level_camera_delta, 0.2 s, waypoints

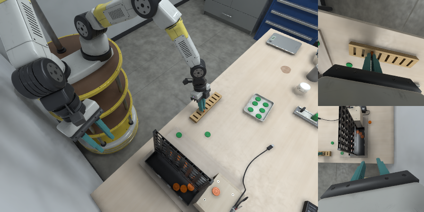R -181 515 200, 32 93 -20, -53 0 -85, 40. L 239 800 509, 24 94 -24, 71 0 71, 5. Camera 840, -1 84 55, 100 1 0

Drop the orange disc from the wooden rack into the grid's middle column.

R500500500500501500500 L498458496500500501495
